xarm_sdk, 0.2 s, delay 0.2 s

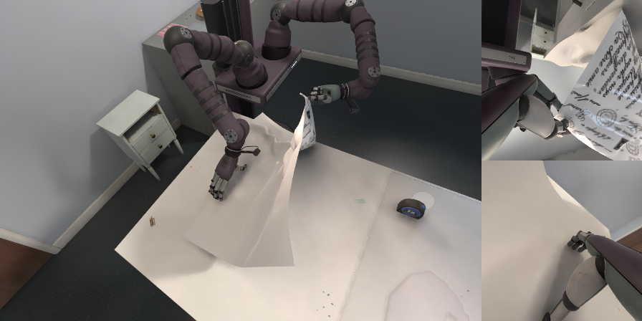R 276 -663 894, 0 -2 -100, -3 -100 2, 114, tips 16 -48 120, 21 133 123, 4 133 123, -12 134 119, -31 134 100. L 427 -281 1095, -34 -82 45, 81 -1 58, 0, tips 8 -35 140, 16 -44 142, 7 -38 65, -9 -36 58, -23 -35 52. Camera 664 -994 1754, -40 42 -81, 83 54 -13
right.set_servo_cartesian([276.4, -663.3, 893.7, 179.0, 0.1, -1.9])
right.set_gripper_position(850)
right.move_thumb(15.8, -48.4, 119.8)
right.move_index(20.7, 133.2, 123.3)
right.move_middle(4.2, 133.4, 123.4)
right.move_ring(-12.4, 134.0, 118.9)
right.move_little(-31.1, 133.6, 100.1)
left.set_servo_cartesian([427.2, -280.5, 1094.8, 52.1, 42.3, -50.1])
left.set_gripper_position(0)
left.move_thumb(8.3, -34.9, 139.6)
left.move_index(16.0, -44.3, 142.2)
left.move_middle(6.9, -37.8, 65.3)
left.move_ring(-9.0, -36.2, 57.7)
left.move_little(-23.3, -35.2, 51.8)

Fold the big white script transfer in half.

right.set_servo_cartesian([276.5, -663.5, 891.7, 179.1, 0.1, -2.3])
right.move_thumb(18.5, -47.6, 121.3)
right.move_index(20.7, 133.3, 123.3)
right.move_middle(4.1, 132.4, 124.2)
right.move_ring(-13.0, 134.2, 118.8)
right.move_little(-31.1, 134.2, 99.8)
left.set_servo_cartesian([415.1, -280.3, 1089.7, 54.2, 41.0, -48.7])
left.move_thumb(15.3, -44.4, 137.4)
left.move_index(17.4, -33.1, 137.0)
left.move_middle(6.8, -37.9, 65.3)
left.move_ring(-9.0, -36.3, 57.7)
left.move_little(-23.3, -35.0, 52.5)
